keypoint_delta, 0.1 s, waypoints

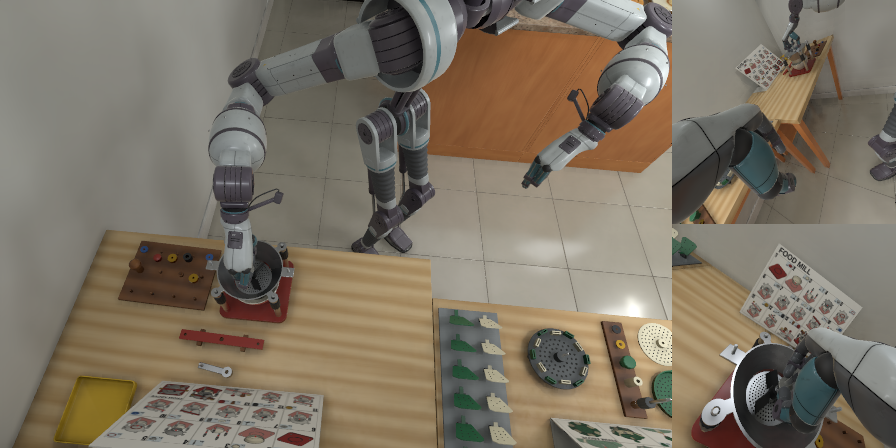R -196 962 409, 0 100 1, -9 1 -100, 7, tips 25 37 133, 27 75 135, 9 54 83. L 587 887 668, -3 100 1, 78 2 62, 23, tips 21 -28 153, 22 -88 154, 9 -54 93. Base. Camera 1113, 3 87 50, 100 -3 0

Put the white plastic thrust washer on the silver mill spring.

R499500501502500494502499503t499503499i500499500m500500500 L500500499503500504496500498t500499500i500500500m500500499 B500500500
